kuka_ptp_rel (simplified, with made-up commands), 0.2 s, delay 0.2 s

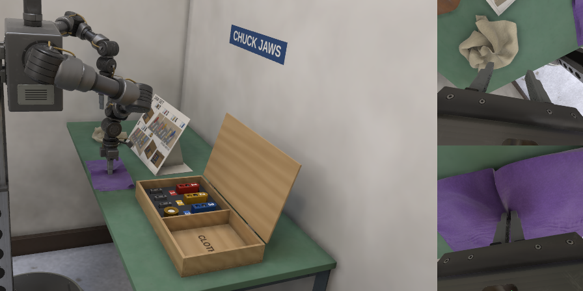R joints 70 -11 -121 87 -62 -18 8, 350 40 15, 0 0 -100, 2 -100 0, 5. L joints 102 64 -121 121 -70 -7 -79, 399 420 204, 1 1 -100, -70 -71 -1, 60. Torso joints 922. Base. Camera -34 -1774 880, 42 84 -35, 91 -40 12

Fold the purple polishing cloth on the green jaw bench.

R: PTP_REL {A1 1.18, A2 0.20, A3 1.00, A4 1.75, A5 -1.21, A6 0.41, A7 1.36}
R: GRIP(0.0)
L: PTP_REL {A1 -0.03, A2 0.00, A3 -0.01, A4 -0.08, A5 0.03, A6 0.02, A7 -0.08}
